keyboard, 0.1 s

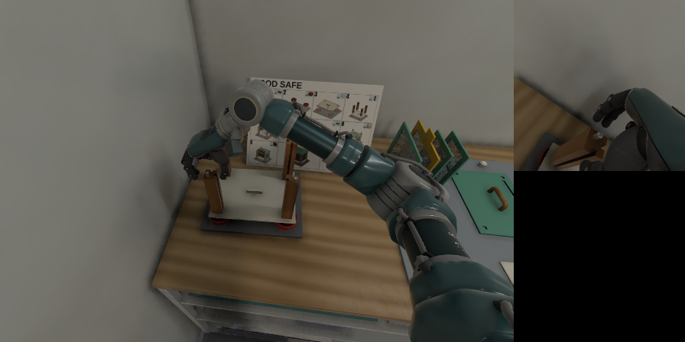R -117 455 382, -1 100 -4, -100 -1 10, 52, tips 15 13 124, 24 80 125, 7 81 125, -10 40 66, -21 39 60. Base. Head -8 49. Camera 667, 0 76 65, 100 0 0

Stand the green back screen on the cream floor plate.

> r10
